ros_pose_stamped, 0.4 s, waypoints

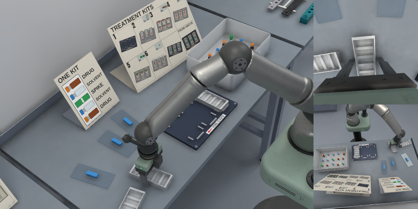R 413 455 21, 0 0 -100, 22 -98 0, 78. Camera -238 1083 1312, 48 -50 -72, -77 -64 -6
pose: {position: {x: 0.4135, y: 0.4551, z: 0.0212}, orientation: {x: 0.994, y: 0.108, z: 0.002, w: 0.000}}
gripper: {position: 0.0779}

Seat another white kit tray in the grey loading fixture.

pose: {position: {x: 0.4133, y: 0.4554, z: 0.0192}, orientation: {x: 0.994, y: 0.108, z: 0.002, w: 0.000}}
gripper: {position: 0.0499}
